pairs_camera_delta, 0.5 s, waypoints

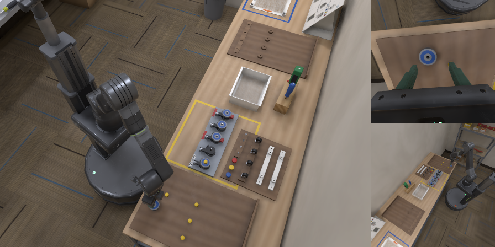R -136 335 1336, 1 50 87, 40 -80 45, 67. Base. Camera 2189, 0 -50 -86

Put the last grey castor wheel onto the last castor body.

position x=-10 y=+34 z=+32 rotation rx=-0.6 ry=-0.6 rz=+0.2 | base forward=+0 left=-1 turn_left=+0.0
